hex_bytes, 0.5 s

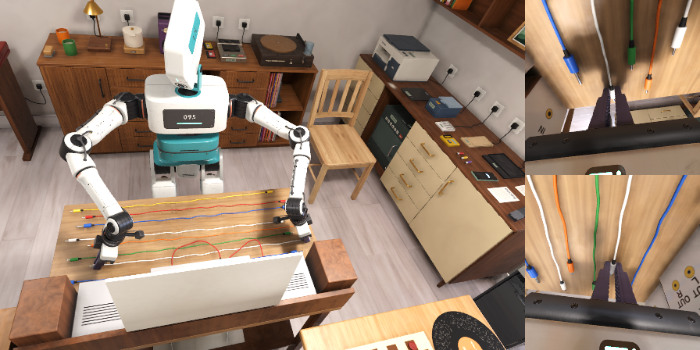R -420 1135 567, -41 91 -10, 23 -1 -97, 11. L 369 1135 756, 41 91 9, -23 0 97, 11. Base. Camera 1151, 11 71 69, 99 -16 0

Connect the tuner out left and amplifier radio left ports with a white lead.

7DA8096A47F17FD7EAFF97BC7F96BB80F7FD82AFFF800800800
